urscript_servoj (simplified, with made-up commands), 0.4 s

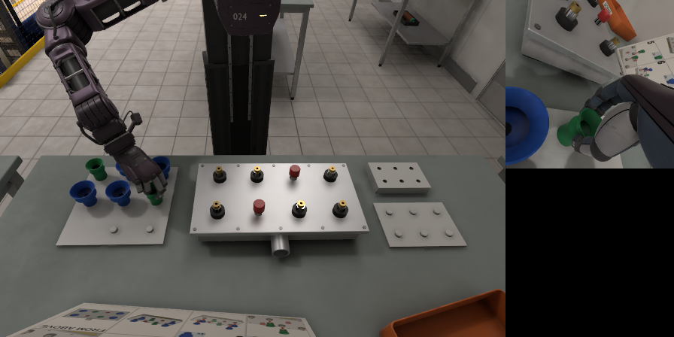R joints 39 71 -61 97 90 -33 -35, 471 -296 51, 11 -2 -99, 69 72 6, 22, tips 13 22 104, 20 55 105, 5 57 105, -8 34 50, -18 33 46. Torso joints 742. Base. Camera 914 -160 583, -65 15 -74, 19 98 3
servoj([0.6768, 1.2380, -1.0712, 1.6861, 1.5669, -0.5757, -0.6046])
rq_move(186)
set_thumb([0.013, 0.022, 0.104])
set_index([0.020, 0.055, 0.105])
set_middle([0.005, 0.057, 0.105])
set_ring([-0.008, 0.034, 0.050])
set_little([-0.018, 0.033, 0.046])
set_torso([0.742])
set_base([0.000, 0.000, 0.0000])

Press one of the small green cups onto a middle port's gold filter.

servoj([0.7880, 1.2483, -1.0911, 1.7787, 1.4797, -0.6598, -0.4374])
rq_move(235)
set_thumb([0.013, 0.030, 0.102])
set_index([0.019, 0.050, 0.103])
set_middle([0.005, 0.051, 0.103])
set_ring([-0.008, 0.035, 0.048])
set_little([-0.017, 0.033, 0.045])
set_torso([0.743])
set_base([0.000, 0.000, -0.0002])
